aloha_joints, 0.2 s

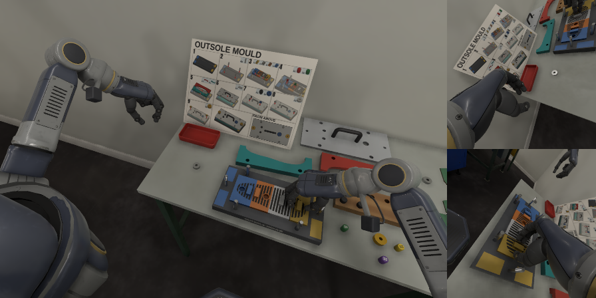R joints 47 43 -70 95 76 -82 -53, 428 -78 48, 0 7 -100, 4 100 7, 25, tips 15 27 124, 24 66 126, 7 67 126, -10 41 63, -22 40 57. L joints 71 64 -54 79 83 -92 -47, 486 401 163, 0 0 -100, -71 71 0, 24, tips 15 -27 125, 23 -66 125, 7 -66 125, -10 -40 66, -21 -39 59. Torso joints 570. Base. Camera 105 27 607, 60 22 -77, 34 -94 0
[1.242, 1.117, -0.938, 1.383, 1.454, -1.605, -0.818, 0.25, 0.015, -0.027, 0.125, 0.023, -0.066, 0.125, 0.007, -0.066, 0.125, -0.010, -0.040, 0.066, -0.021, -0.039, 0.059, 0.817, 0.751, -1.229, 1.654, 1.320, -1.433, -0.924, 0.26, 0.015, 0.027, 0.124, 0.024, 0.066, 0.126, 0.007, 0.067, 0.126, -0.010, 0.041, 0.063, -0.022, 0.040, 0.057, 0.570, 0.000, 0.000, 0.000]

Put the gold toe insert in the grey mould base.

[1.242, 1.117, -0.938, 1.383, 1.454, -1.605, -0.817, 0.25, 0.015, -0.027, 0.125, 0.023, -0.066, 0.125, 0.007, -0.066, 0.125, -0.010, -0.040, 0.066, -0.022, -0.039, 0.059, 0.818, 0.750, -1.229, 1.652, 1.320, -1.432, -0.927, 0.27, 0.015, 0.026, 0.124, 0.024, 0.067, 0.126, 0.007, 0.067, 0.126, -0.010, 0.041, 0.065, -0.022, 0.040, 0.058, 0.570, 0.000, 0.000, 0.000]
